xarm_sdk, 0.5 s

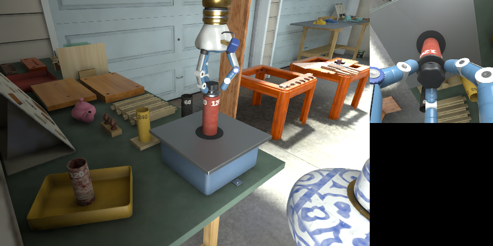R 476 104 144, 1 0 -100, 75 66 1, 42, tips 0 -29 146, 25 14 146, -25 14 146. Camera 39 538 357, 69 -55 -47, -62 -78 0
arm.set_servo_cartesian([475.5, 104.0, 143.6, 179.7, 0.1, 131.6])
arm.set_gripper_position(249)
arm.move_thumb(0.0, -29.1, 146.1)
arm.move_index(24.9, 14.4, 146.5)
arm.move_middle(-24.8, 14.0, 146.2)

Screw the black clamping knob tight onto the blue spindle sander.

arm.set_servo_cartesian([475.7, 104.3, 143.8, 179.9, 0.2, 191.7])
arm.move_thumb(0.0, -29.2, 146.1)
arm.move_index(25.0, 14.4, 146.4)
arm.move_middle(-25.2, 13.8, 146.2)
